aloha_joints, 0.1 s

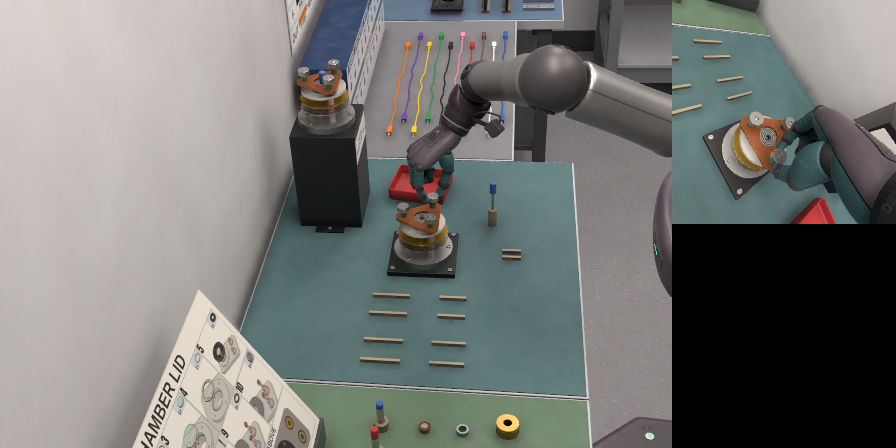R joints -23 59 -65 102 100 74 -114, 557 -87 127, 0 0 -100, 83 56 0, 8, tips 12 30 124, 17 61 126, 7 45 69, -10 42 62, -21 41 55. Torso joints 753. Base. Camera 308 1378 1180, 23 -77 -60, -97 -23 -8
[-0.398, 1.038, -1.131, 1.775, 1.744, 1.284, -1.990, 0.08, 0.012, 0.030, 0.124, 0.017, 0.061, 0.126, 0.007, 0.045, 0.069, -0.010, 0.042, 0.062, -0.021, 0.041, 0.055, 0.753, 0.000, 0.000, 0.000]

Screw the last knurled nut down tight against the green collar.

[-0.399, 1.037, -1.131, 1.777, 1.744, 1.284, -1.991, 0.00, 0.018, 0.034, 0.123, 0.017, 0.056, 0.124, 0.007, 0.044, 0.068, -0.010, 0.041, 0.062, -0.021, 0.041, 0.055, 0.753, 0.000, 0.000, 0.000]
